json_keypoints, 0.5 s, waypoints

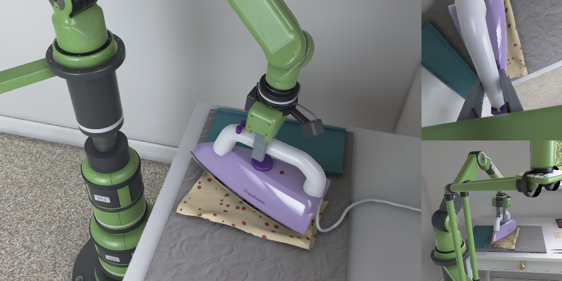R 413 179 137, -10 -5 -99, 48 -88 -1, 29. Camera 890 -212 769, -61 36 -70, 51 86 0
{"arm": {"points": [425.3, 184.3, 256.7, 401.5, 200.3, 137.6, 425.2, 157.3, 137.3]}}

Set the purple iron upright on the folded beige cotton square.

{"arm": {"points": [441.9, 199.5, 252.5, 427.4, 205.0, 133.1, 437.3, 187.6, 132.8]}}
